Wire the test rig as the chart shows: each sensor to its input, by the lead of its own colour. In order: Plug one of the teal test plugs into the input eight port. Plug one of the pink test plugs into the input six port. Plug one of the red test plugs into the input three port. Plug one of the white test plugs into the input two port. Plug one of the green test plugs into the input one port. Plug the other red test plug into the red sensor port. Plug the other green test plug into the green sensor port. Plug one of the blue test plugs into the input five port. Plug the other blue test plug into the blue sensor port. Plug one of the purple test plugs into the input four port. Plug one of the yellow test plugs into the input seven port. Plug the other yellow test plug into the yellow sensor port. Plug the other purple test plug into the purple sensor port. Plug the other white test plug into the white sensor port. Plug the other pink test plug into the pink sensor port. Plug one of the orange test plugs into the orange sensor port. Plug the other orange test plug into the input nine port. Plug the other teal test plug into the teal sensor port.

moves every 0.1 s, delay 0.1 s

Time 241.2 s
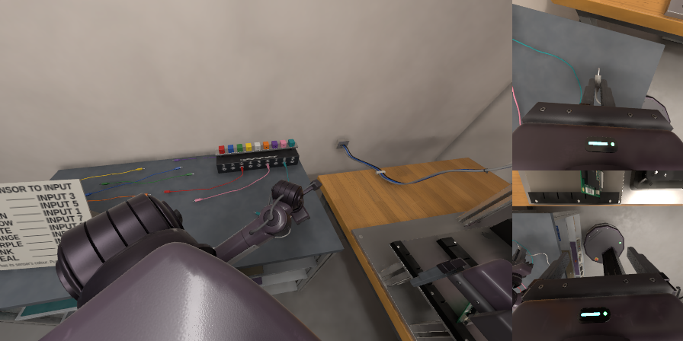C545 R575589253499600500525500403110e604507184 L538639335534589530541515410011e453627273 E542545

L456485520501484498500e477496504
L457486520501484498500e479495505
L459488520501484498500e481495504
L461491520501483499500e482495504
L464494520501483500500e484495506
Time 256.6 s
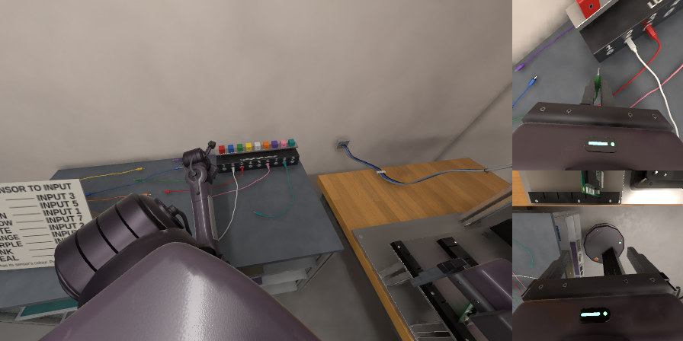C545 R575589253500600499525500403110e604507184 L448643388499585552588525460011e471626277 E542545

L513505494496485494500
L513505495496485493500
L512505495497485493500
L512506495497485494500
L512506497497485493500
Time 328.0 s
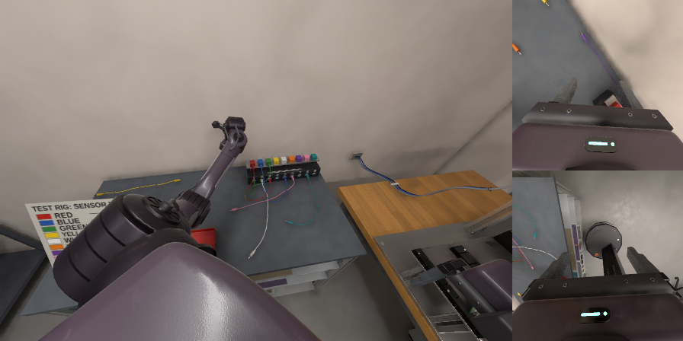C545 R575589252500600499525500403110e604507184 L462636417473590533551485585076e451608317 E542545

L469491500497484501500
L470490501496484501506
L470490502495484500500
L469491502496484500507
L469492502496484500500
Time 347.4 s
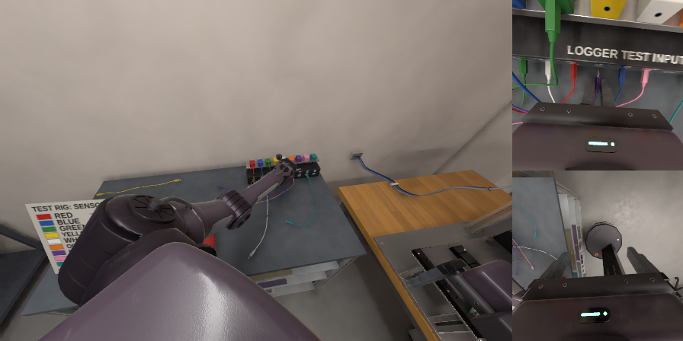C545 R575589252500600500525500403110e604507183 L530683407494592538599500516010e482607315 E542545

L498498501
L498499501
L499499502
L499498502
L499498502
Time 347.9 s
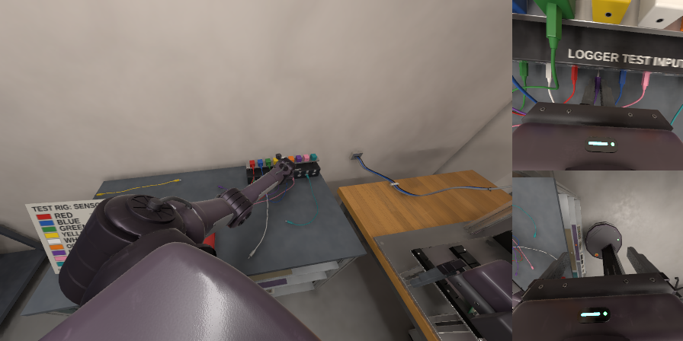C545 R575589252500600500525500403110e604507183 L530683409494592538599500516010e483606316 E542545

L498498502
hold
hold
L499498501
hold
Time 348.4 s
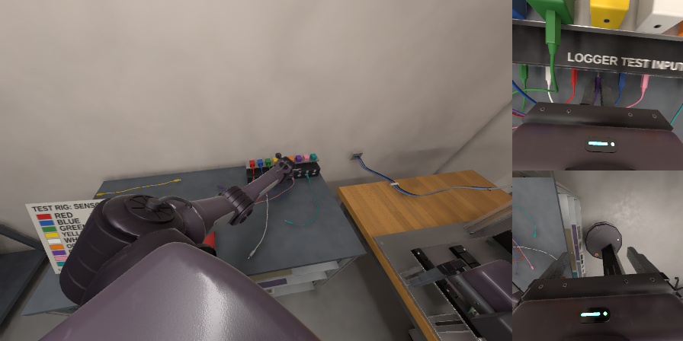C545 R575589252500600500525500403110e604507184 L530683410494592538599500516010e484605317 E542545

hold
L498498503
L498498505
L498498506
L497498506
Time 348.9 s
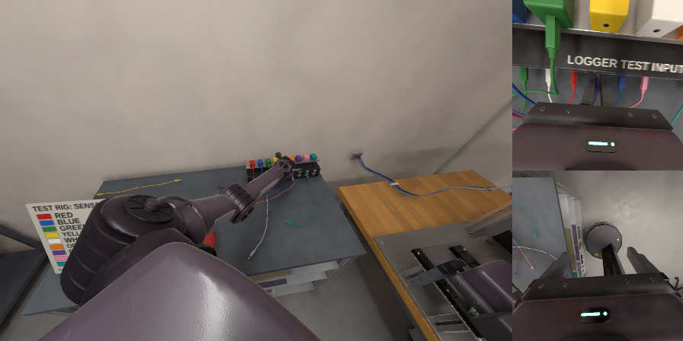C545 R575589252500600500525500403110e604507184 L530683411494593537599500516010e485603319 E542545

L497498507
L497498509
L497498509
hold
L498498507
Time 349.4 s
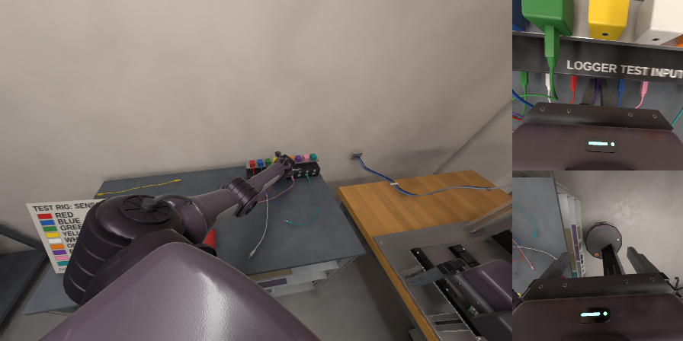C545 R575589253499600500525500403110e604507185 L530683413494593536599500516010e488599322 E542545

hold
hold
hold
L498498504
L498498501
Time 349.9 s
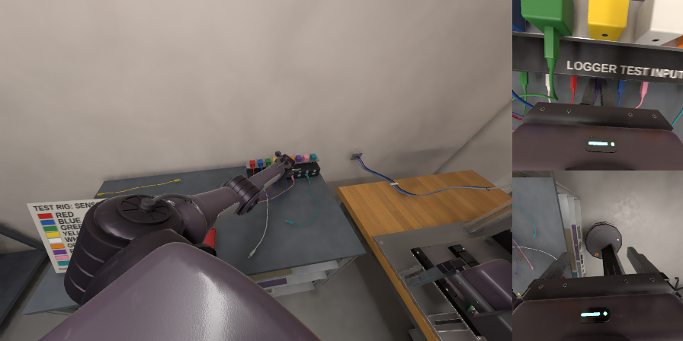C545 R575589253499600500525500403110e604507185 L530683414494593536599501516010e488598323 E542545

L498498499
L499498497
hold
L499498496
hold
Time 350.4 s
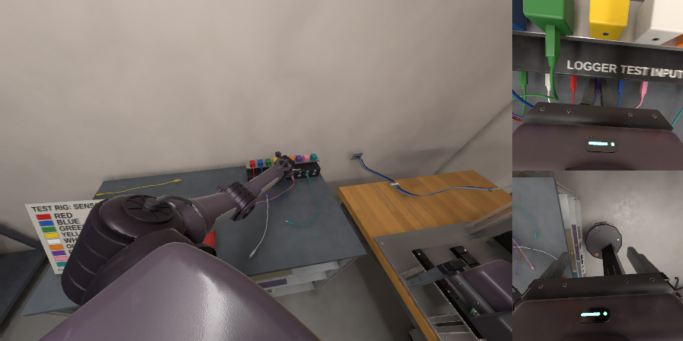C545 R575589252500600499525500403110e604507183 L530683412494592538599500516010e485602319 E542545

hold
L499498496499500500519
hold
hold
hold
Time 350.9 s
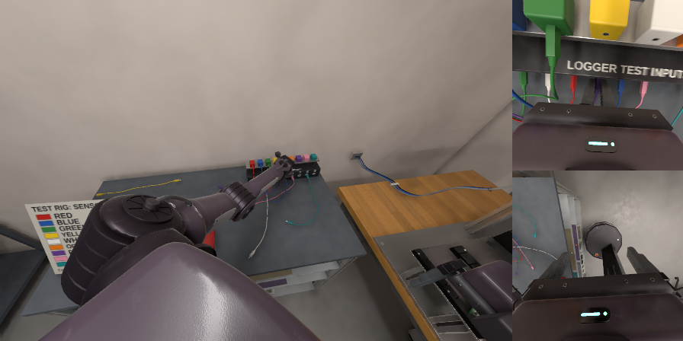C545 R575589252500600499525500403110e604507183 L530683412494592538599499516010e485602319 E542545

hold
hold
hold
hold
hold
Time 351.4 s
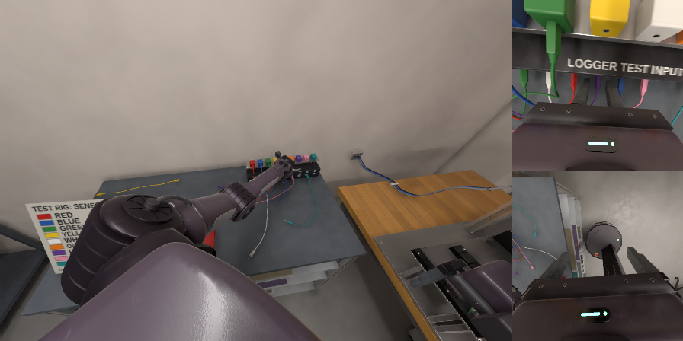C545 R575589252500600500525500403110e604507184 L530683412494592538599500516029e485602319 E542545

hold
hold
L498499498
hold
hold
hold
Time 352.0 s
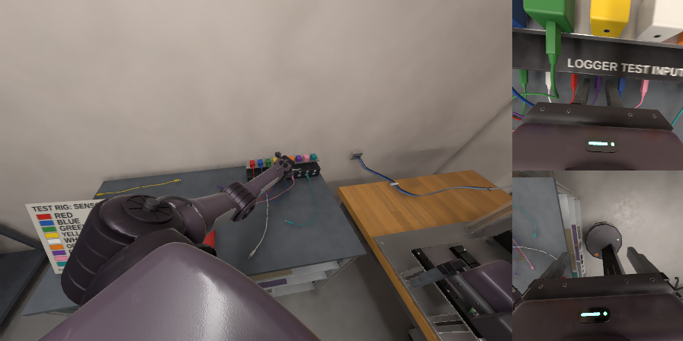C545 R575589252500600500525500403110e604507183 L529683412494593537599500516029e485602319 E542545

L498494498501500500500
L498488497
L498479496501500500500
L498471496
L497464498501504500500
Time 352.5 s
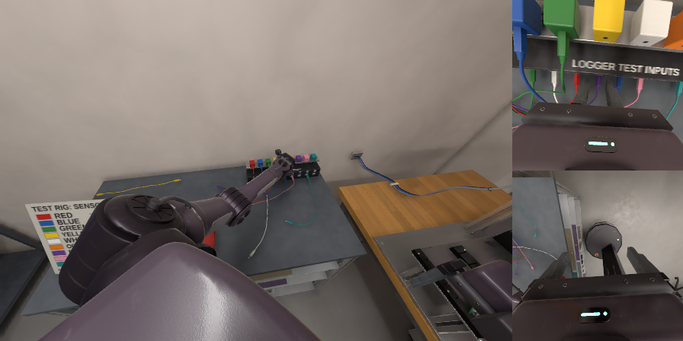C545 R575589252500600499525500403110e604507183 L529676411494592539599499516029e482606317 E542545

L496460501501508500500
L495465503501512500500
L493471504500515500500
L492477504499516501500
L493480504499516500500
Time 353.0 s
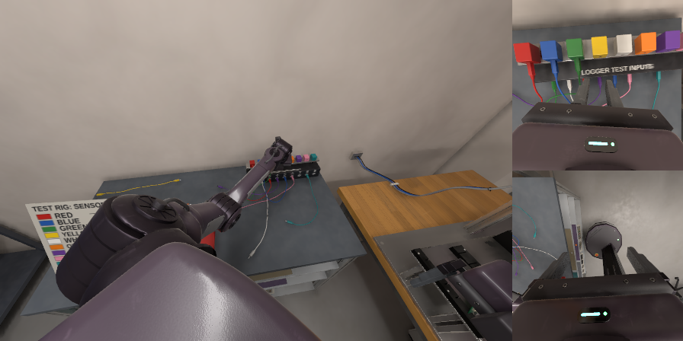C545 R575589252500600500525500403110e604507184 L527658412502592540600499495029e475610315 E542545

L493483503499515500500
L493483503500515500500
L493483504500516500500
L492485504499516500500
L493484504499515500500
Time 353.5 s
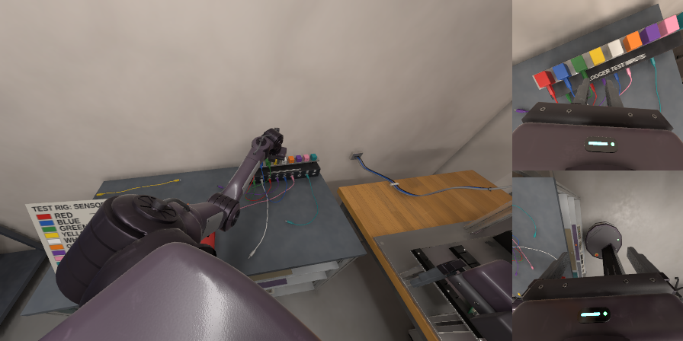C545 R575589252500600500525500403110e604507184 L523648415515592536593500463029e474609316 E542545

L494483504500515501500
L494485503500513501500
L495487502499511500500
L498491501499508500500
L499494500500504500500
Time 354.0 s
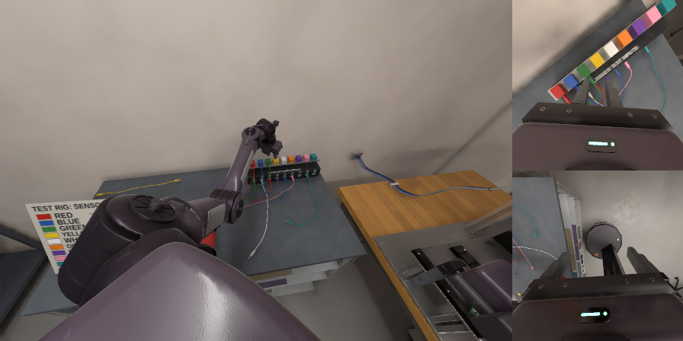C545 R575589252500600499525500403110e604507183 L520642417522593531582500443029e477606319 E542545

hold
L499498499
L499499499500500500500
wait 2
Le495494508
Le490491513
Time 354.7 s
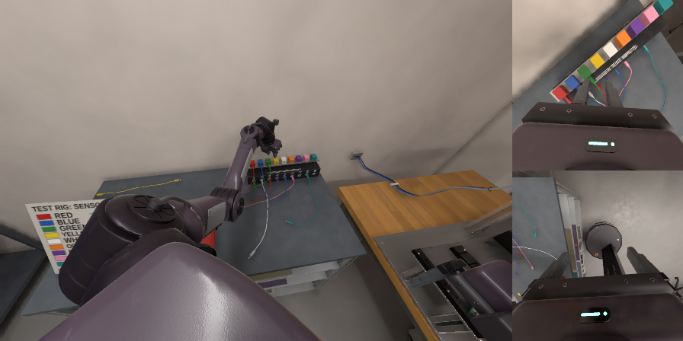C545 R575589252500600500525500403110e604507183 L520641418522593531581500442029e476605320 E542545

Le489489514
Le489487514
L500498498e488485515
Le488485515
Le489484514
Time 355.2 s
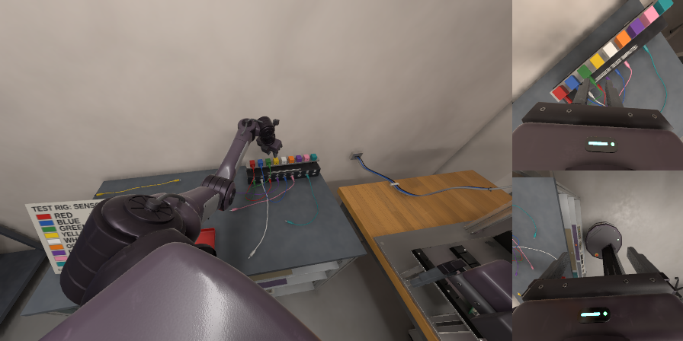C545 R575589252500600500525500403110e604507183 L520641418522592531581500442029e471600325 E542545

Le489483514
Le489482514
Le490482512
Le491482511
Le492482511
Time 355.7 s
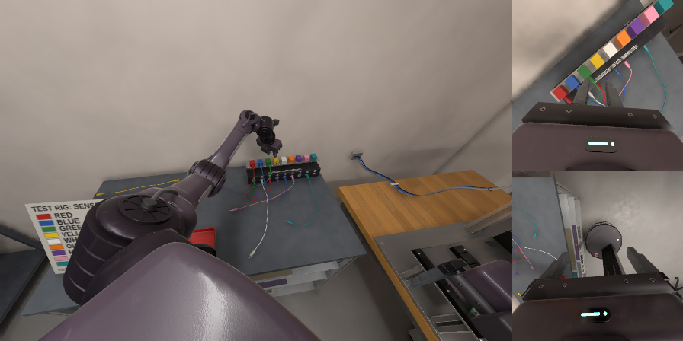C545 R575589252500600500525500403110e604507183 L520641418522593531581500442029e462590333 E542545

Le493482510
Le494481509
Le495481509
Le497482508
Le498482507
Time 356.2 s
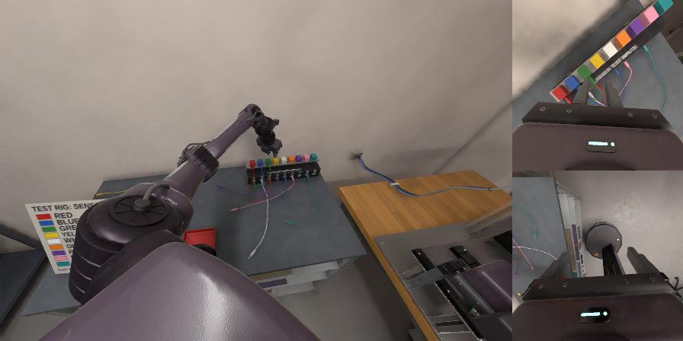C545 R575589252500600499525500403110e604507183 L520641418522593531581500442029e458583337 E542545

Le499482507
Le500482506
Le501483506
Le501483505
Le502483505
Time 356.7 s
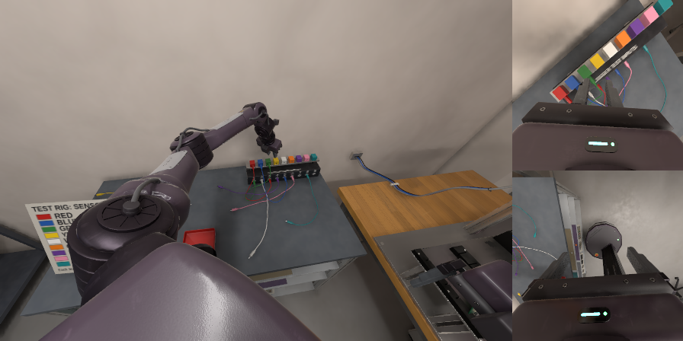C545 R575589252500600499525500403110e604506183 L520641418522593531581500442029e455573340 E542545

Le503482504
L499499498e504486503
Le504493502
hold
hold
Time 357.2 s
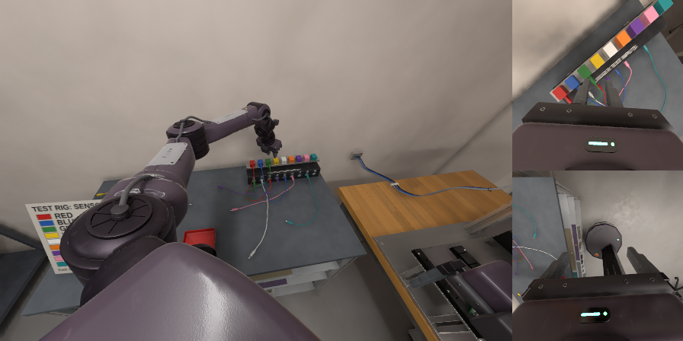C545 R575589252500600499525500403110e604506183 L520641418522593531581500442029e454565342 E542545

hold
L499499498500500500505
L495499498500501500500
L490500497500503500507
L481500497500505500500
L471499498500507501509
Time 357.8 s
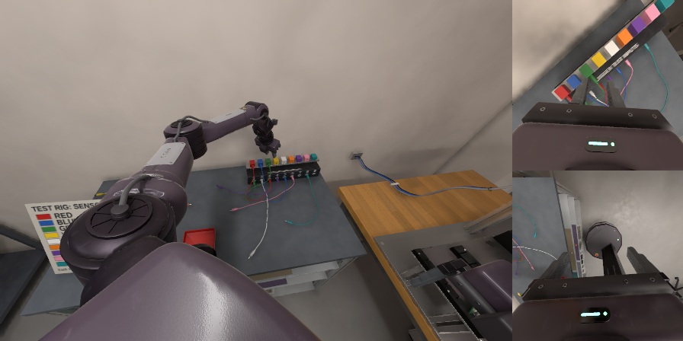C545 R575589252500600499525500403110e604507183 L518641417523593530580500440036e452565342 E542545

L461499498500510501500
L455500498499511500508
L453501498499512500500
L453502498500512501509
L454502497500511501500
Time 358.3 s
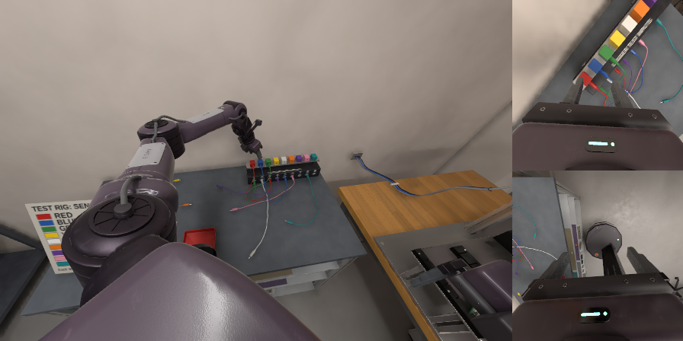C545 R575589252500600500525500403110e604507183 L497642417527593525568500426053e437564339 E542545

L454502496499511500509
L455504496499511500500
L455508496500511501510
L455510495500511501500
L455511495500510501510
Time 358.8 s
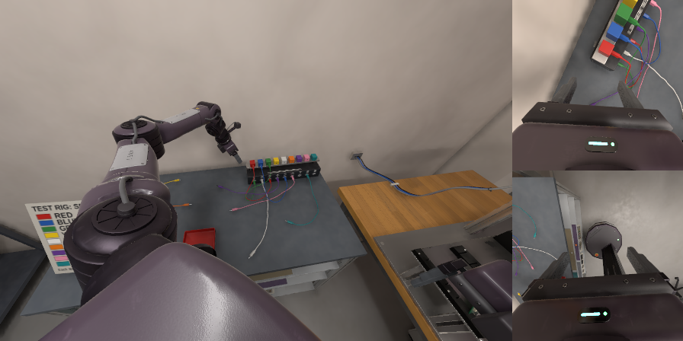C545 R575589252500600499525500403110e604507183 L469645416531594517548500412081e426562334 E542545

L455513495500510501500
L456514495500510501507
L462511496500509500500
L469508497500507500500e517504508
L479504498500505501500e518503508
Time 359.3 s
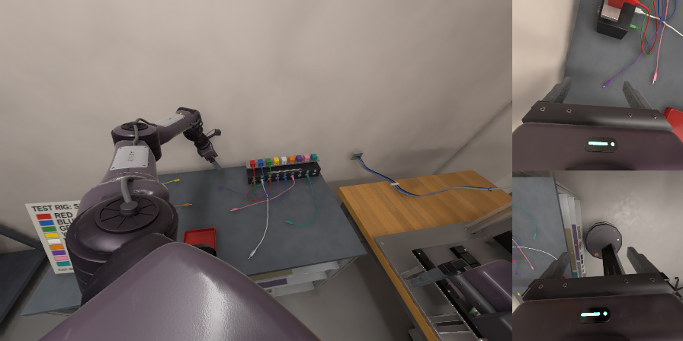C545 R575589252500600499525500403110e605507183 L448652414533594511533500406098e427563334 E542545

L488501498500503501500e515503506
Le509503504
L499499497500500500505
hold
hold
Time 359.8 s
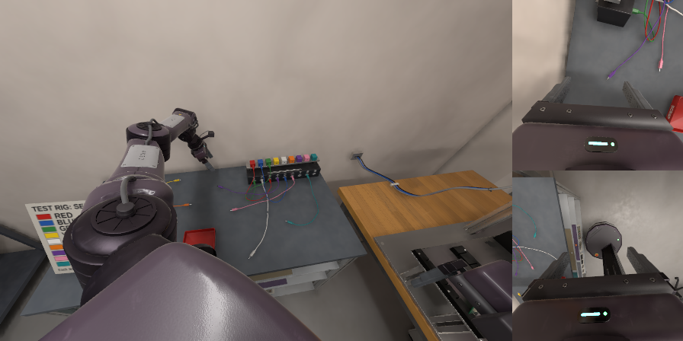C545 R575589252500600499525500403110e604507183 L441654414533594509528500404098e432564336 E542545

hold
hold
L501498497500500500497
hold
hold
hold
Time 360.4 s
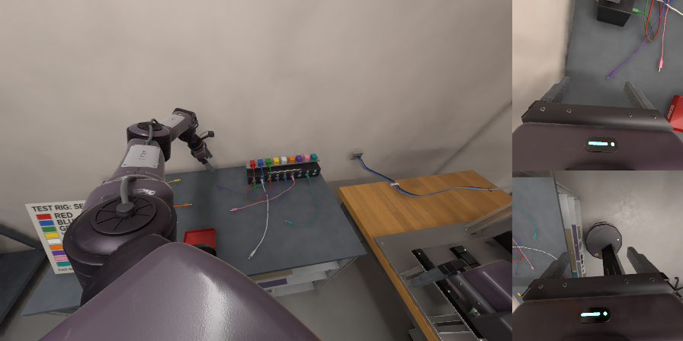C545 R575589252500600499525500403110e605507183 L441654414533594509528499404103e432564336 E542545

L500499498
B499501500
B494504500
B485512500
B475520500
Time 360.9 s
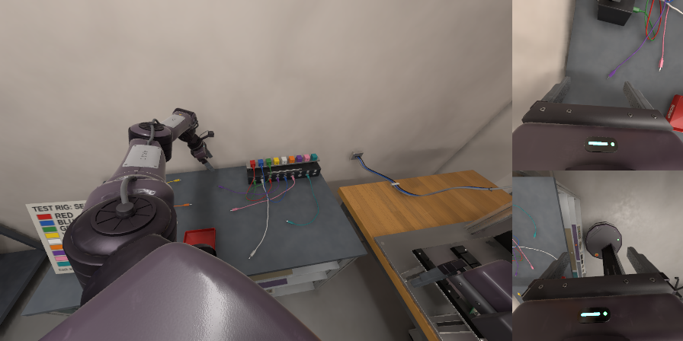C545 R575589252499600499525500403110e604507183 L441654414533594509528500404100e432564336 E542545

B465527500
B458533501
B453537501
B452538501
B453537500
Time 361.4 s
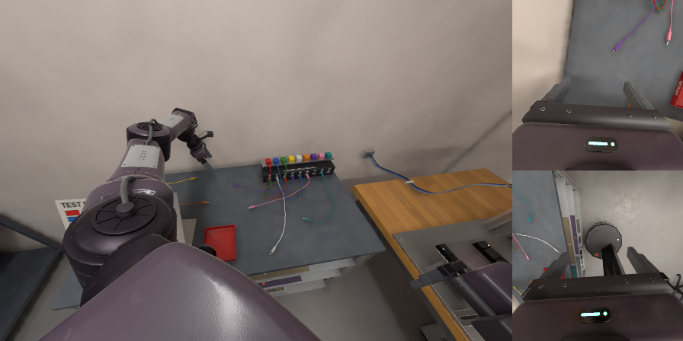C545 R575589252500600500525500403110e604507183 L440654414533594509528500404100e432564336 E542545

B457534500
B462529500
B470523501
B480516500
B490508500
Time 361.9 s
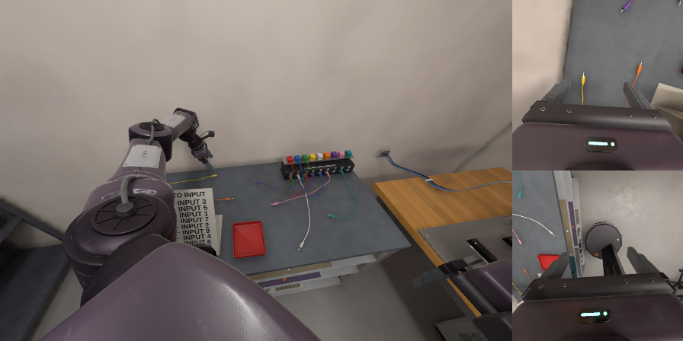C545 R576589252500600499525500403110e606507183 L442654415533594509528499404100e434564337 E542545

hold
hold
hold
hold
hold
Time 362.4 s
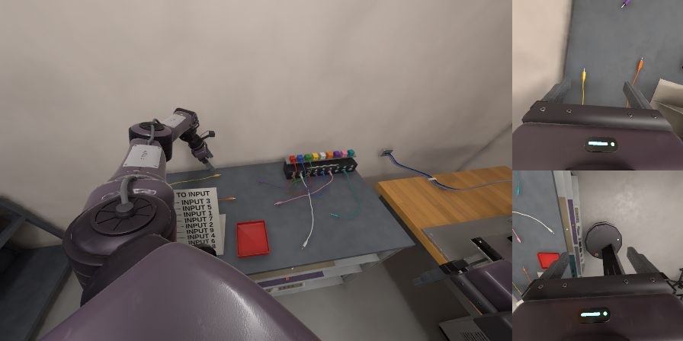C545 R576589252499600499524500403110e604507183 L442654414533594509528500404100e432564336 E542545

hold
hold
hold
hold
L501498497
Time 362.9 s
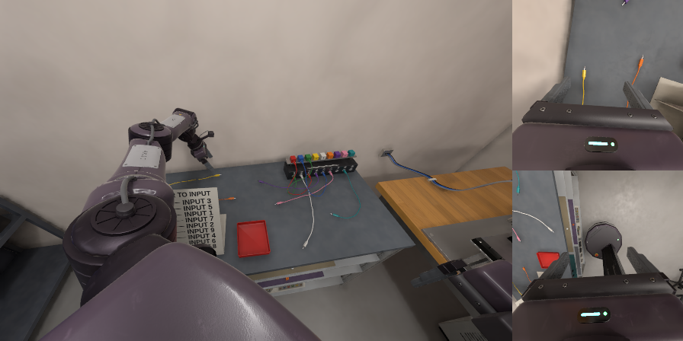C545 R575589252500600499525500403110e605507183 L441654414533594509528500404100e433564337 E542545

R499502498 L499501497
R498508498e500508503 L499508497e503510501
R499516498e499517502 L500516497e502518501
R500522498e500522503 L500522498e504524501
R501526499e502523504 L501525498e507526502
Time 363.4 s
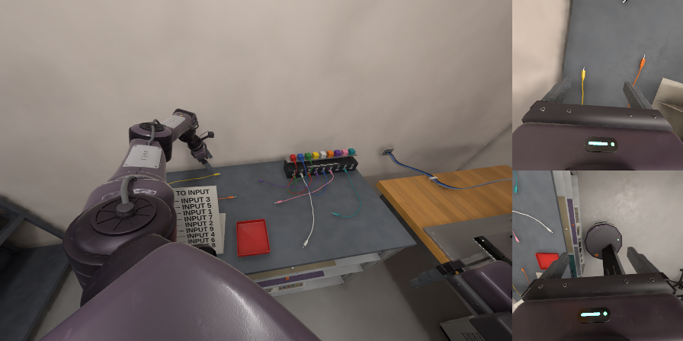C545 R575589252500600499525500403110e605508184 L441654414533594509528499404100e433566337 E542545

R501524499e501522504 L501523497e505524502
R500521498e500520502 L500519497e503522501
R500520497e500519502 L500518497e503521501
R500519497e500519503 L500518497e504521501
R500518498e500519503 L500517498e503520501
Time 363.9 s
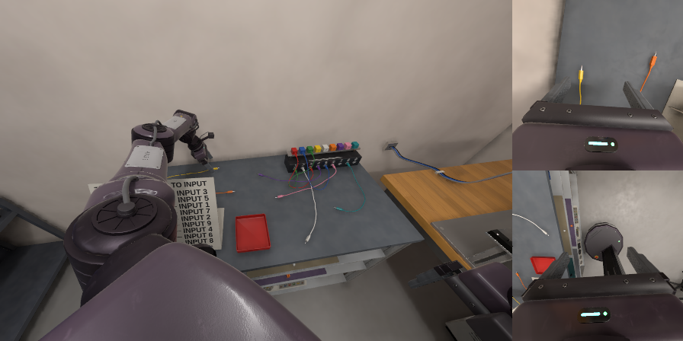C545 R575591252500600499525500403110e605509184 L441656414533594509528499404100e434567337 E542545

R500517499e499519502 L500516498e502520501
R500513499e497517501 L501512497e499518500
R500506498 L501505497e499510500
hold
hold
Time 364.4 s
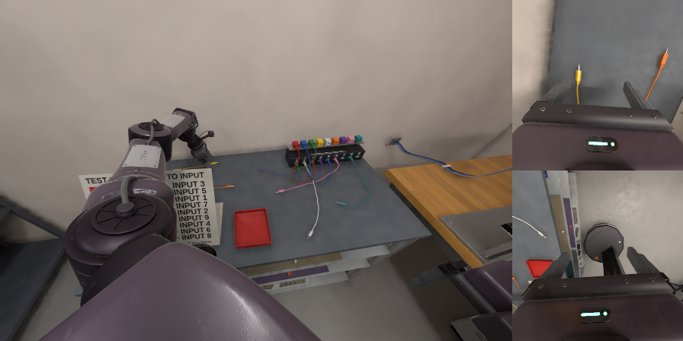C545 R575588252500600499525500403110e604507183 L441654414533594509528499404100e432564336 E542545

R500501498
hold
hold
L500500498
L500501498
